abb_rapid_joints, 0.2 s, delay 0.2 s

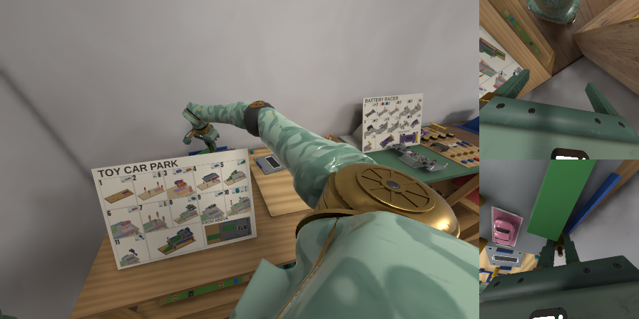R joints 98 42 -104 46 -129 93 -116, 627 -511 109, 4 -35 -94, 99 11 0, 19. L joints 124 40 -97 124 143 -105 115, 387 138 263, -1 -1 -100, -1 100 -1, 110. Torso joints 276. Base. Head -54 39. Camera 143 -70 543, 46 -63 -62, -81 -59 0
T_ROB_R: MoveAbsJ [98.3,41.6,-104.3,46.2,-128.7,92.7,-115.6], vmax, fine, tool0;
T_ROB_R: g_MoveTo 18.7;
T_ROB_L: MoveAbsJ [124.3,40.1,-97.3,123.6,143.5,-105.0,115.3], vmax, fine, tool0;
T_ROB_L: g_MoveTo 110.0;
Set_torso [275.8];
Set_base [0.0,0.0,0.0];
Set_head [-53.9,38.5];

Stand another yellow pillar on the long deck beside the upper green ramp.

T_ROB_R: MoveAbsJ [98.0,41.3,-104.3,45.7,-128.7,92.5,-115.6], vmax, fine, tool0;
T_ROB_R: g_MoveTo 0.0;
